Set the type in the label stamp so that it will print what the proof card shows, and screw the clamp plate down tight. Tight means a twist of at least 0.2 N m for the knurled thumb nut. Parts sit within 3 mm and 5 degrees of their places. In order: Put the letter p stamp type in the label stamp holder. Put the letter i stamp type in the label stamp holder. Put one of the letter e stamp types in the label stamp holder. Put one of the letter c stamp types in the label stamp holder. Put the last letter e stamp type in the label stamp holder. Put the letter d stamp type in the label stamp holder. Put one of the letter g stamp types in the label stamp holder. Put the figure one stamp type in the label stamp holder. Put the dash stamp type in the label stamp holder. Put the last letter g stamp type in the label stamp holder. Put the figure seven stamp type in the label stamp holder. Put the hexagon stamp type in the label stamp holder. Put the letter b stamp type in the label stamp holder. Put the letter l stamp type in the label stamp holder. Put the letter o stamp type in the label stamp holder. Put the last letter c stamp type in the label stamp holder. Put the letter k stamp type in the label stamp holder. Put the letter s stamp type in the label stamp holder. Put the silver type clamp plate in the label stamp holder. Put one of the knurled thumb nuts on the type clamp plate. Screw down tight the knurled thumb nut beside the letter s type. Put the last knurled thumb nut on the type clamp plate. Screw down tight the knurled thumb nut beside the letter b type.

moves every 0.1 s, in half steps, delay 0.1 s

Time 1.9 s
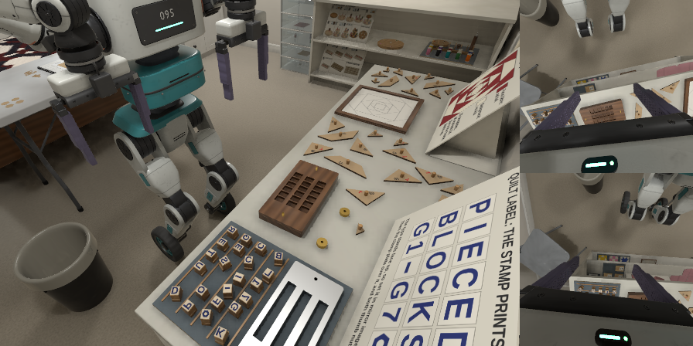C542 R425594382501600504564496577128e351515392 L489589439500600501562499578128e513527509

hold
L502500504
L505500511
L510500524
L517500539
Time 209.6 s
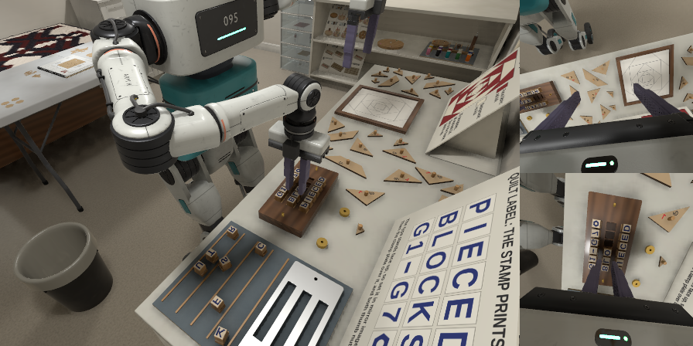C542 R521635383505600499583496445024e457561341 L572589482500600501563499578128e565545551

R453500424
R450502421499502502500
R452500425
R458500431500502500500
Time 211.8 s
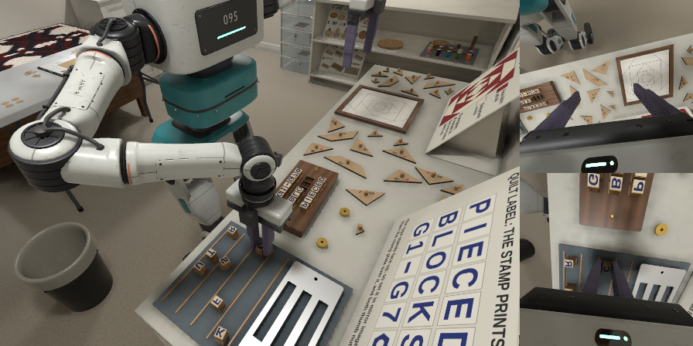C542 R500647349504600499581496442024e426562335 L572589482500600501563499578128e565544551

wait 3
R500500500500500500492
hold
hold
R500484500
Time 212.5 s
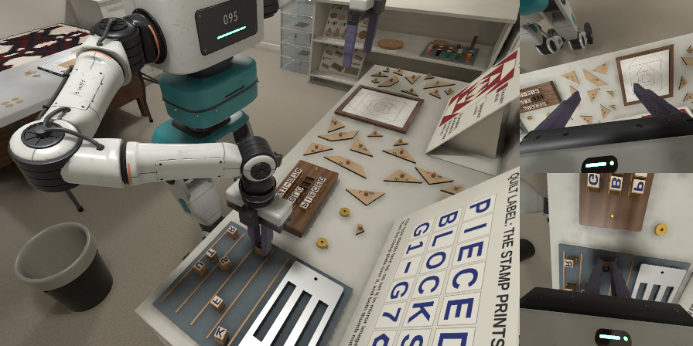C542 R500647349504600499581496442018e426562335 L572589482500600501563499578128e565544551

R500468500
R500456500e497476498
R500450503
R504454508
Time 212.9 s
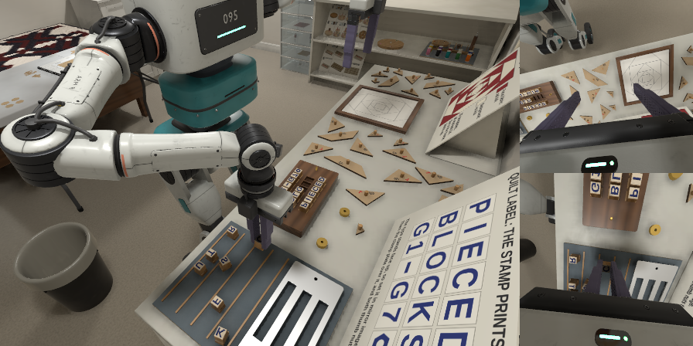C542 R500639349505600499581495442018e426560335 L572589481501600501563499578128e565544551

R510466517
R520482531
R528494544
R534498556500498500500
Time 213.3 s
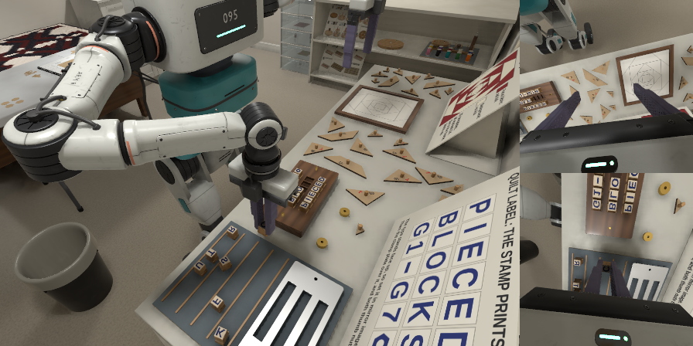C542 R503633354504600499581496442018e428557335 L572589482500600501563499578128e565544551

R539498564
R542498569501498498500
R544500573e568500514
R546500574500498500500
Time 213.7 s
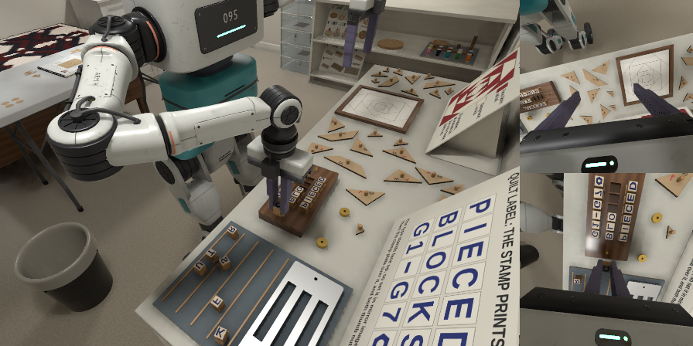C542 R513633371505600499582496443018e445558337 L572589482500600502563498578128e565544551

R546498574
R544500570501498498500
R539502566
R535502558501498498500
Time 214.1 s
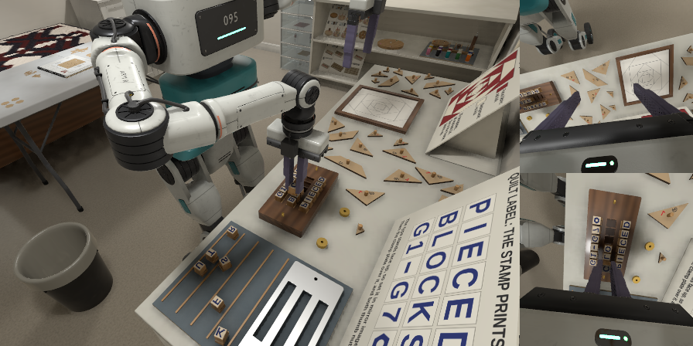C542 R522633385504600499583496444018e458559341 L572589482500600502563499578128e565545551

R532502549
R522504535
R513508524
R508512510
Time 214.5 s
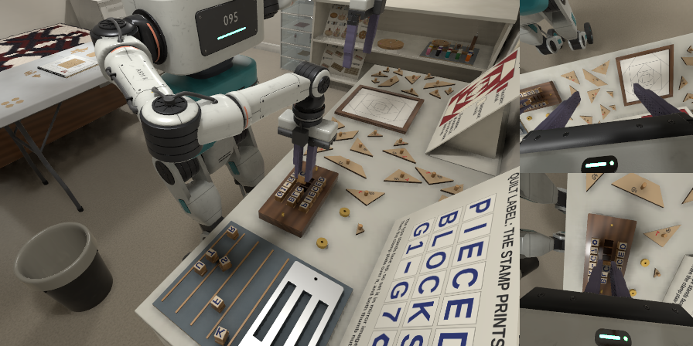C542 R528634395505600499583496445018e469560348 L572589482500600502563499578128e565545551

R503516502500498500500
R500520500
R498522499
R500520500
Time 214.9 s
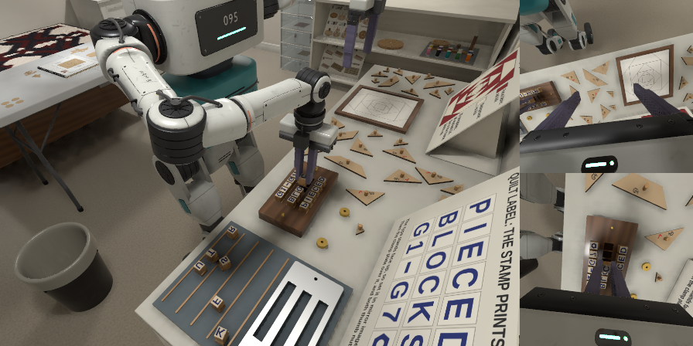C542 R528637395505600499584496446018e469562348 L572589482500600501563499578128e565545551

R500518500
R500514500
R500508500
R500504500
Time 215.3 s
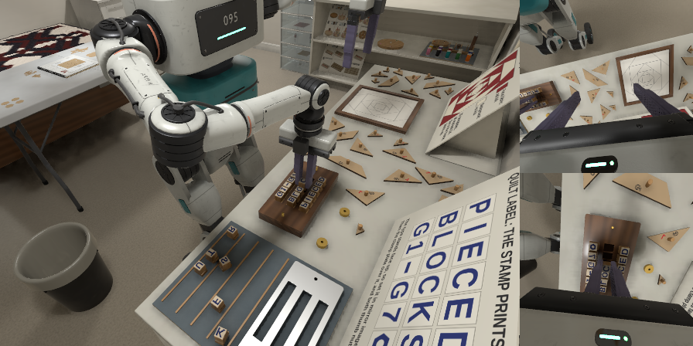C542 R528641395505600499584496446018e469564349 L572589482500600501563499578128e565545551

hold
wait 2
R498500499
R500502497
R500506497
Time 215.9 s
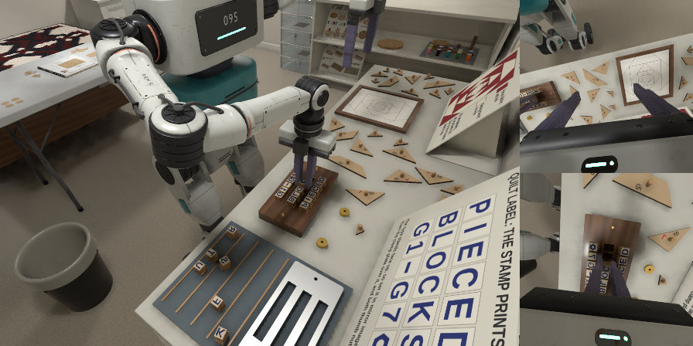C542 R528641395505600499584496446018e469564348 L572589482500600501563499578128e565545551

R500508500
hold
hold
R500502500
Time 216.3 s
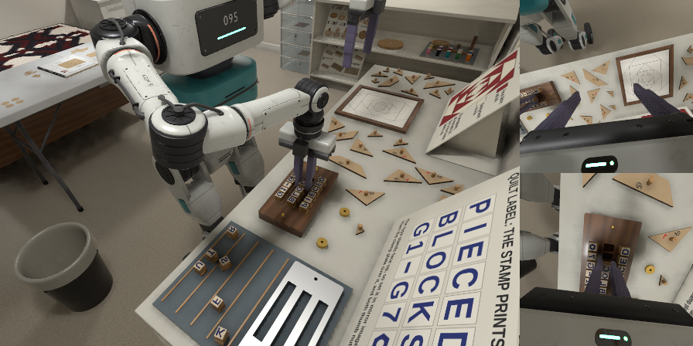C542 R528643395505600499584496446018e469565349 L572589482500600501563499578128e565545551

hold
hold
R500502500
R500506500
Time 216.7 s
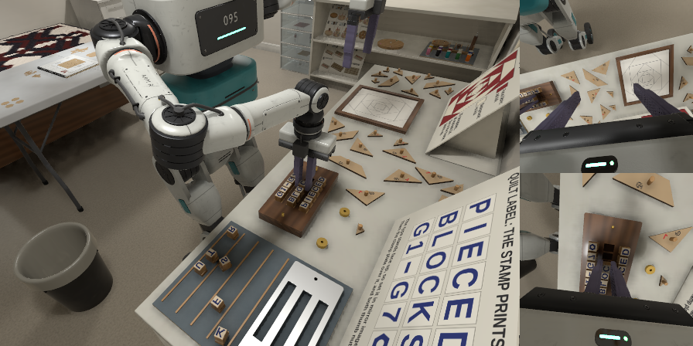C542 R528643395505600499584496446018e469565349 L572589482500600501563499578128e565545551

R500508500
R501506498
hold
hold
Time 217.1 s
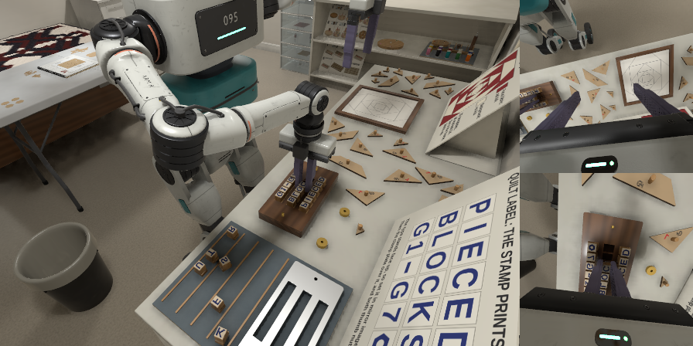C542 R528644395505600499584496446018e469566349 L572589482500600501563499578128e565545551

R500500500500500500514
R500500500500500500506
hold
hold
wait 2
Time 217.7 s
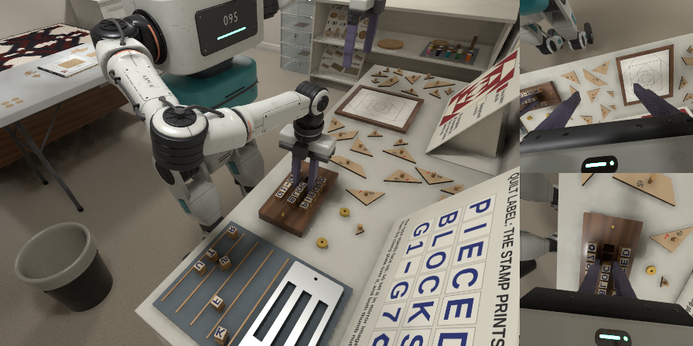C542 R528644395505600499584496445028e469566349 L572589482500600501563499578128e565545551

hold
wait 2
R500492500
R500482500
R498470499
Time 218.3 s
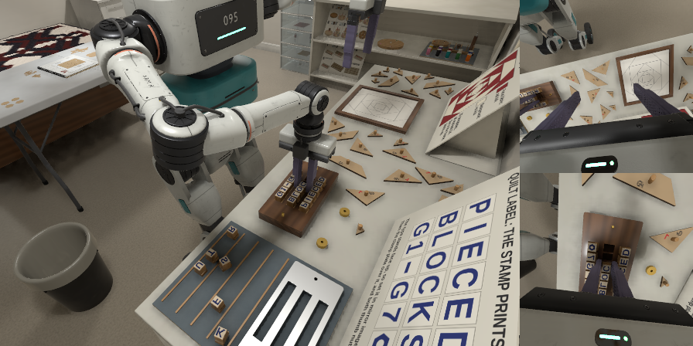C542 R528644395505600499584496446024e469565349 L572589482500600501563499578128e565545551

R498464499500502500500
R497468493500506500500
R494478488500512500500
R488488479499520502500
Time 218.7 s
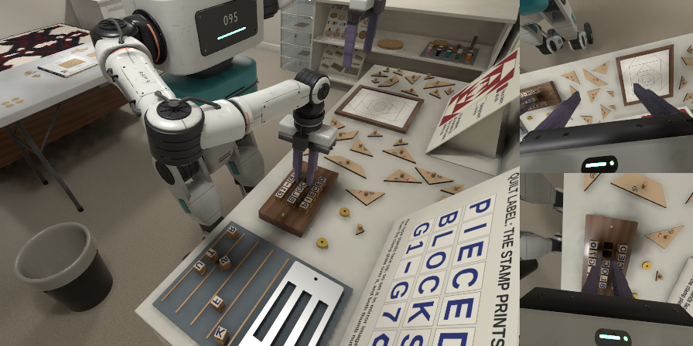C542 R528636394505600499582495443024e467562347 L572589482500600501563499578128e565545551

R486496468499526502500
R481500457502528501500
R474502450502526501500
R471502443500526500500
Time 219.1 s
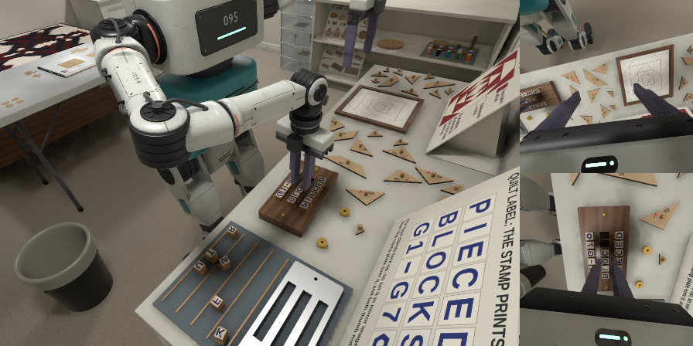C542 R525635387504600498571496430024e463561344 L572589482500600501563499578128e565545551

R469500437498528499500
R466498430500528500500
R462498425500526500500
R458500420500526500500
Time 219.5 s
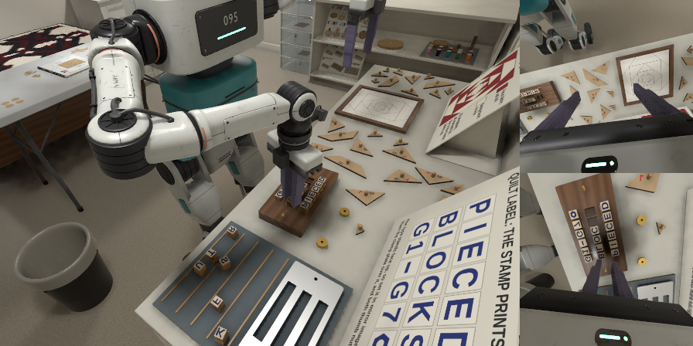C542 R517635373504600498555496416024e450561339 L572589482500600501563499578128e565545551

R457500419499528502500e434488486
R458500414499528502500
R457502411500528500500
R457502411500526500500
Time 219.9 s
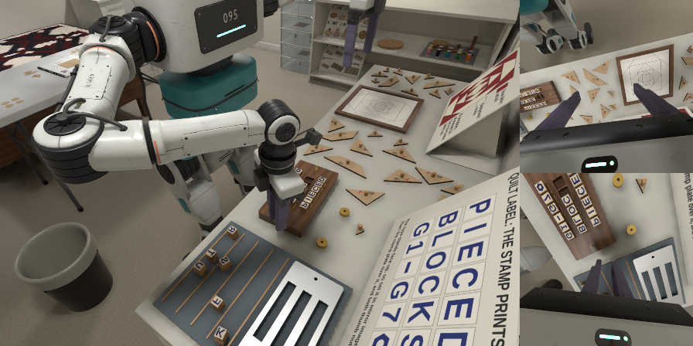C542 R508635354503600497536496407024e435559335 L572589481501600501563499578128e565544551

R458498410499526502500
R455498410499528502500
R455500410500528500500
R459502415500526500500
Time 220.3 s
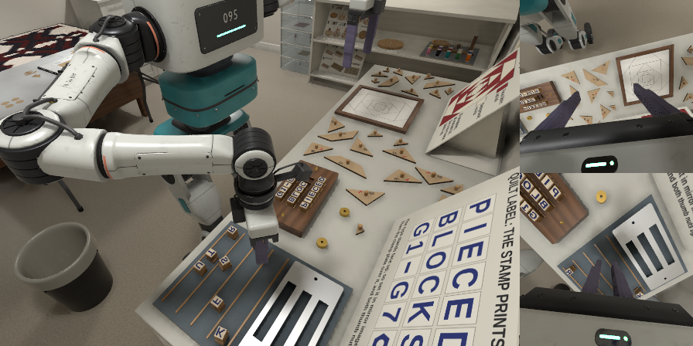C542 R497635334502600497515496401024e422558335 L572589482500600501563499578128e565544551

R465500422499526502500
R467500428497528500500
R468500434498528499500
R472500439500528500500
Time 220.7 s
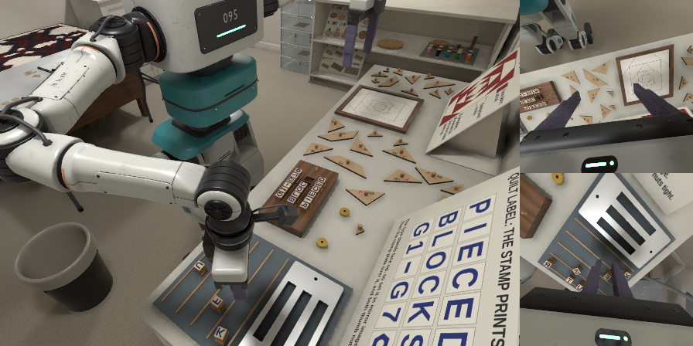C542 R488635314501600496491496400024e415557335 L572589482500600501563499578128e565544551

R476500447499528502500
R481498457497526500500
R482498466498526499500
R487504476500522500500
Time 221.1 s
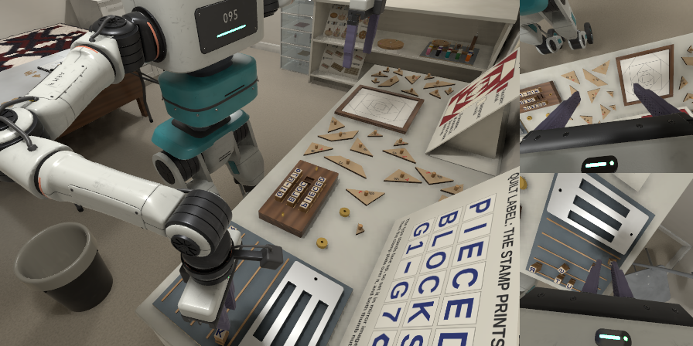C542 R483635304501600496473496404024e414557336 L572589482500600501563499578128e565544551

R492512487499514502500
R496520495497506500500
R498526499498502499500
R500530500
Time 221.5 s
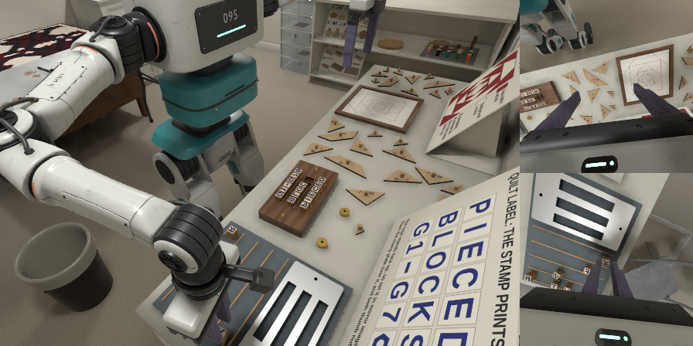C542 R480637301500600495462496408024e414558336 L572589482500600501563499578128e565544551

R502530501500500500500
R500528503
R499526502
R500520500
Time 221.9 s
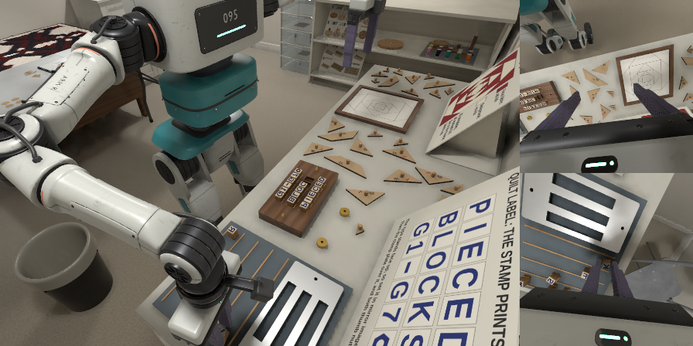C542 R480644301500600495461496408024e415560336 L572589482500600501563499578128e565544551

R501512498e504496498
R500506500
hold
hold
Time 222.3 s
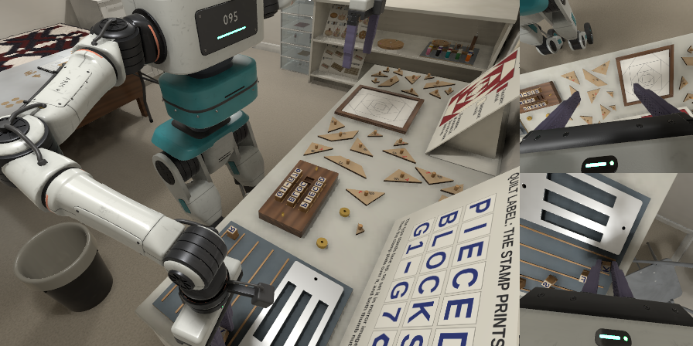C542 R480647301500600495461496408024e416560336 L572589482500600502563499578128e565545551

hold
R501500498500500500486
hold
R500500500
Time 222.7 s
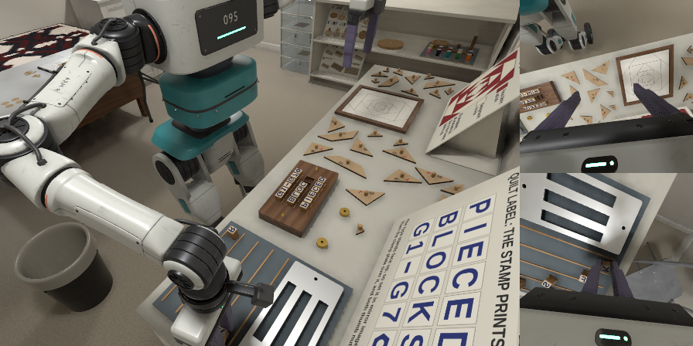C542 R480647301500600495461496408024e415560336 L572589482500600501563499578128e565545551

hold
hold
R500500500500500500492
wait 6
R500486500
R498468499
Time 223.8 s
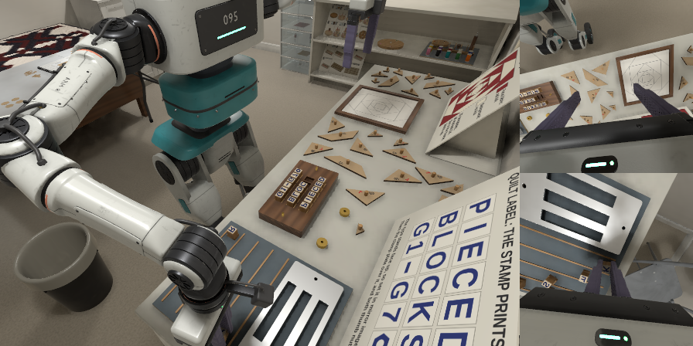C542 R480647301500600495461496408018e416560336 L572589482500600501563499578128e565545551

R498454499
R499448502
R503452507502494501500
R506466512502488501500
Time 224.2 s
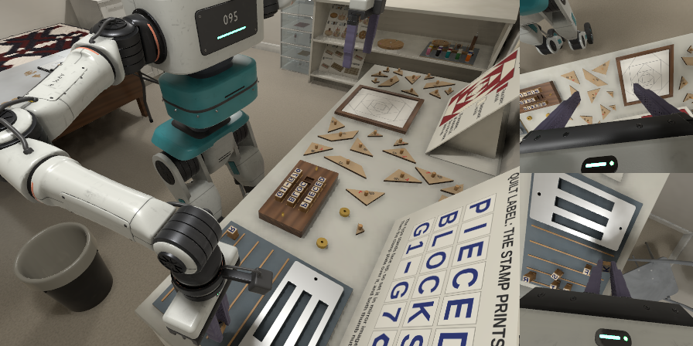C542 R480635301500600495463496407018e414557336 L572589482500600501563499578128e565545551

R511482520500482500500
R514494529500478500500
R517498539500476500500
R523500548500474500500
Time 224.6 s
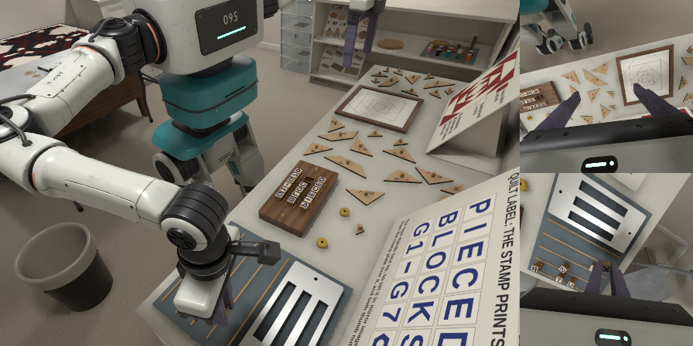C542 R483633306501600495476496403018e413556336 L572589482500600501563499578128e565545551

R528502554502474501500
R531502561502476501500
R535500568500474500500
R536500574501474498500
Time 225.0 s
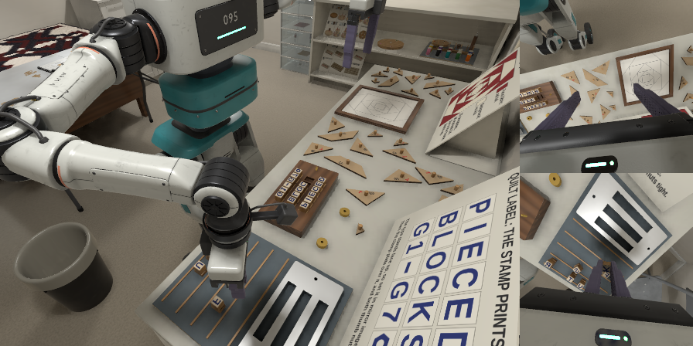C542 R490633319501600496496496400018e416557335 L572589482500600502563499578128e565545551

R537500577503476500500
R538500578502476501500
R540500582500474500500
R542502586500474500500
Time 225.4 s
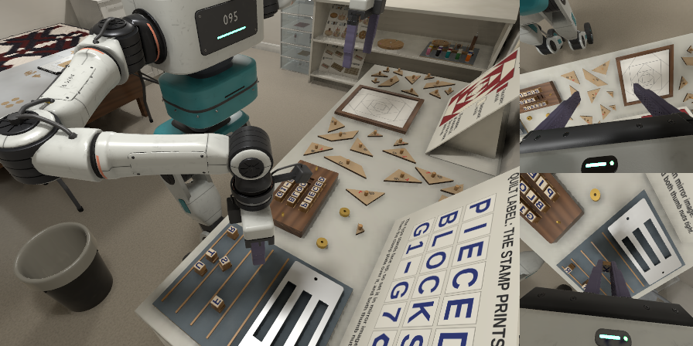C542 R499633336502600496515496401018e422558335 L572589482500600502563499578128e565545551

R544500587501476498500
R545498590503476500500
R545498590502474501500e568492508
R544498587500474500500
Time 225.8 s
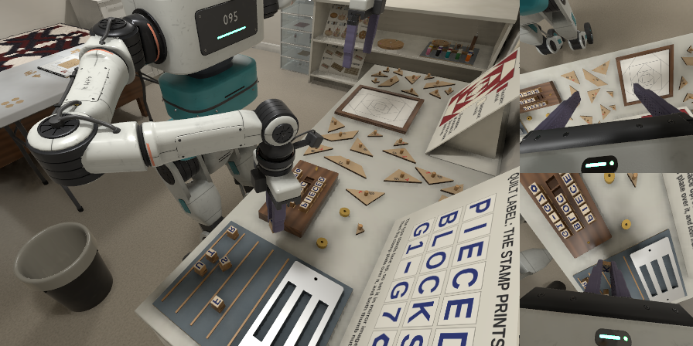C542 R509633356503600497534496406018e435560335 L572589481501600502563498578128e565545551

R542500583501474498500
R539502581501476498500
R538502575501476498500
R534502570500474500500
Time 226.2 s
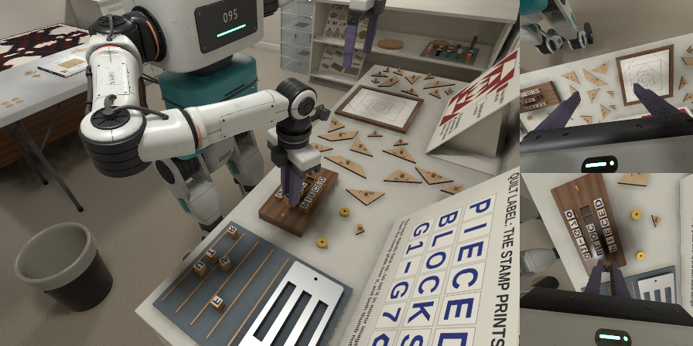C542 R518633375504600497552496415018e450559339 L572589482500600502563498578128e565544551

R533500565500474500500
R532498562500476500500
R529500557501476498500
R526500550501474498500
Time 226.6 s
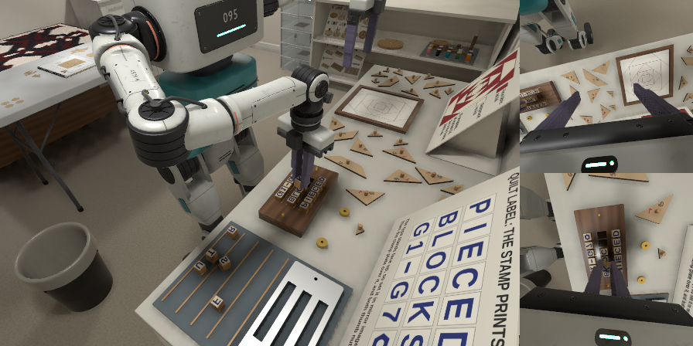C542 R526633390504600498568496427018e464560345 L572589482500600502563499578128e565544551

R522500542500474500500
R516500533500476500500
R511504522501480498500
R506506512501486498500
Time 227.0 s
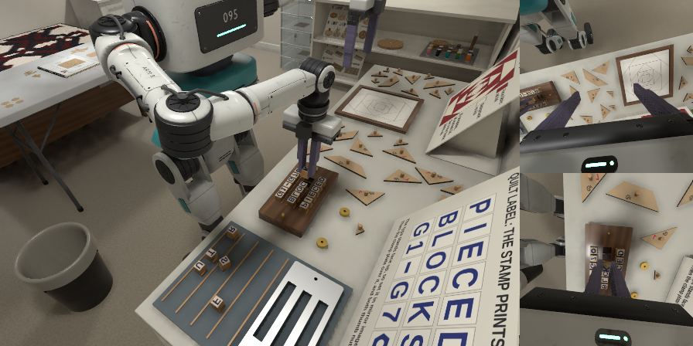C542 R530633399504600499581496441018e472561350 L572589482500600501563499578128e565544551

R504512505
R502518501500498500500
R500520500
R500520500
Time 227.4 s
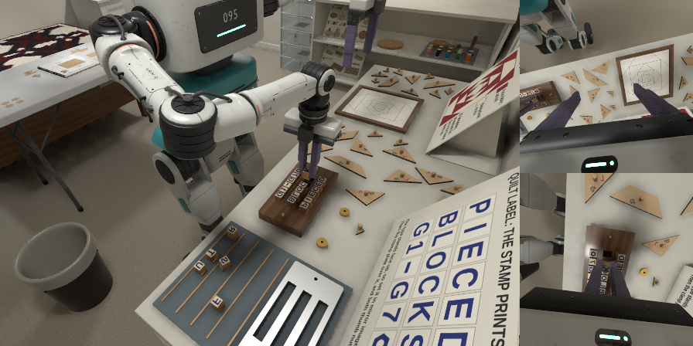C542 R531637400504600499583496445018e473563351 L572589482500600501563499578128e565544551

R501520498
R501520498
R502516501
R502510501
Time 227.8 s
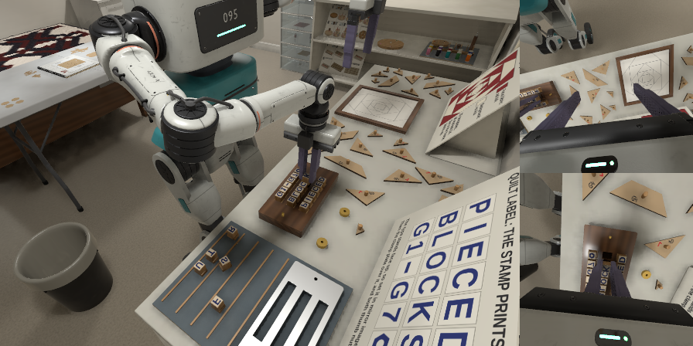C542 R531641400504600499583496445018e473564352 L572589482500600501563499578128e565544551

hold
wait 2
R498500499
R498502499
R498506499
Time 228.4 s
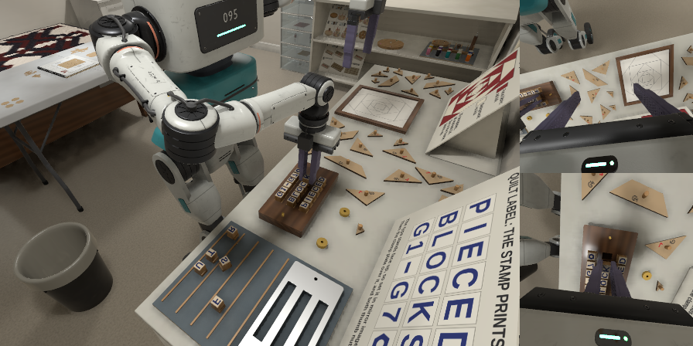C542 R531641400505600499583496445018e473565352 L572589482500600501563499578128e565544551

R497508500
hold
hold
hold
